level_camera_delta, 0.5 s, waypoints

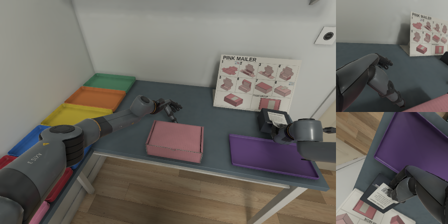R 523 542 506, 28 24 93, -7 97 -23, 0, tips 17 40 123, 24 52 124, 6 52 125, -13 47 121. L 48 561 615, 70 71 -13, -18 0 -98, 96, tips 17 11 123, 29 -105 124, 6 -105 125, -18 -105 121. Base. Head 9 41. Camera 1401, 0 66 75, 100 0 0

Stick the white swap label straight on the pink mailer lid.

R495477484500500500500t502516494i499492497m500494497r500500500 L500499499t500500499i500500500m500500500r500500500 B500500500 E500500
